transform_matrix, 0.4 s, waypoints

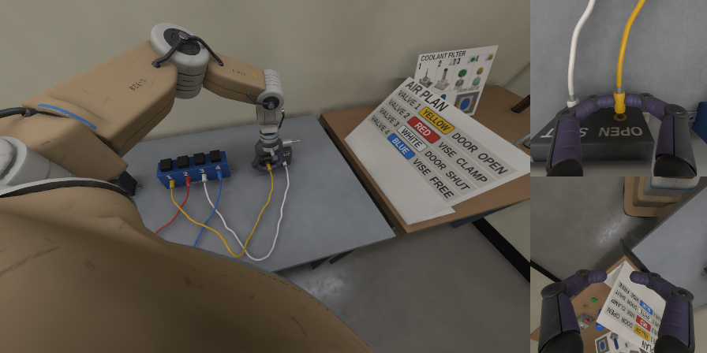R 380 -298 329, 1 0 -100, 0 100 0, 30, tips 0 -24 130, 0 23 130. L 445 236 33, -8 -8 -99, -72 70 0, 8, tips 0 14 130, 0 -11 129. Base. Head 31 54. Camera 81 37 567, 50 30 -81, 51 -86 0
right matrix: -1.000 0.001 0.010 0.380 0.001 1.000 0.001 -0.298 -0.010 0.001 -1.000 0.329; gripper: 0.030; thumb: 0.000 -0.024 0.130; index: 0.000 0.023 0.130
left matrix: -0.692 -0.718 -0.079 0.445 -0.713 0.696 -0.078 0.236 0.111 0.002 -0.994 0.033; gripper: 0.008; thumb: 0.000 0.014 0.130; index: 0.000 -0.011 0.129
base: 0.000 0.000 0.000
head: 0.539 0.944

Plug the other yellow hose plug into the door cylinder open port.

right matrix: -1.000 0.001 0.011 0.380 0.001 1.000 0.001 -0.298 -0.011 0.001 -1.000 0.329
left matrix: -0.691 -0.718 -0.076 0.449 -0.714 0.696 -0.076 0.240 0.108 0.002 -0.994 0.034; gripper: 0.000; thumb: 0.000 -0.002 0.120; index: 0.000 0.014 0.110
